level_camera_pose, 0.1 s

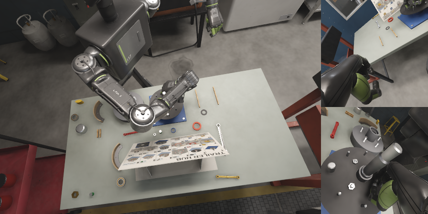R -42 839 424, 1 100 -2, -96 1 29, 1, tips 18 35 106, 18 59 107, 6 43 71, -10 40 63, -21 39 57. L 209 747 781, 1 100 0, -27 0 96, 8, tips 18 -30 106, 18 -63 108, 7 -43 74, -10 -40 66, -22 -39 60. Base. Camera 1761, -10 91 40, 99 11 0
R490710356501600498404501529001t500500500i500500500m500500500r500500500l500500500 L552687445501600500473500596008t500500500i500500500m500500500r500500500l500500500 B500500500

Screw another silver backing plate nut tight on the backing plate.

R489710356499600499426500568000t501510496i502492496m500500497r500500497l501500498 L552686445501600500473500596007i500501500l501500499
